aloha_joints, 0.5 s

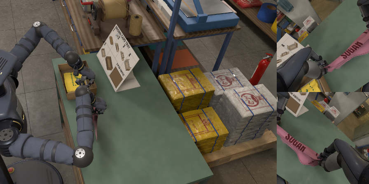R joints 94 35 -77 114 73 -90 70, 493 -69 1069, -14 3 -99, 98 15 -13, 0, tips 14 34 124, 22 47 124, 3 47 125, -10 43 56, -22 42 51. L joints 115 46 -101 118 83 -74 68, 491 134 1069, -15 -3 -99, -98 12 14, 0, tips 14 -34 125, 24 -48 125, 5 -47 125, -10 -43 56, -22 -42 51. Torso joints 680. Base. Camera 245 -1033 2270, 31 62 -72, 93 -34 11
[2.006, 0.806, -1.769, 2.052, 1.448, -1.290, 1.179, 0.00, 0.014, -0.034, 0.125, 0.024, -0.048, 0.125, 0.005, -0.047, 0.125, -0.010, -0.043, 0.056, -0.022, -0.042, 0.051, 1.645, 0.612, -1.345, 1.990, 1.268, -1.576, 1.216, 0.00, 0.014, 0.034, 0.124, 0.022, 0.047, 0.124, 0.003, 0.047, 0.125, -0.010, 0.043, 0.056, -0.022, 0.042, 0.051, 0.680, 0.000, 0.000, 0.000]

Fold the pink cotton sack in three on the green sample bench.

[2.125, 0.842, -1.669, 2.143, 1.708, -1.438, 1.212, 0.00, 0.018, -0.059, 0.115, 0.020, -0.036, 0.120, 0.005, -0.037, 0.119, -0.010, -0.042, 0.056, -0.021, -0.041, 0.052, 1.745, 0.611, -1.243, 2.082, 1.528, -1.727, 1.328, 0.00, 0.018, 0.057, 0.115, 0.020, 0.036, 0.119, 0.005, 0.037, 0.119, -0.011, 0.043, 0.056, -0.021, 0.042, 0.052, 0.679, 0.000, 0.000, 0.000]
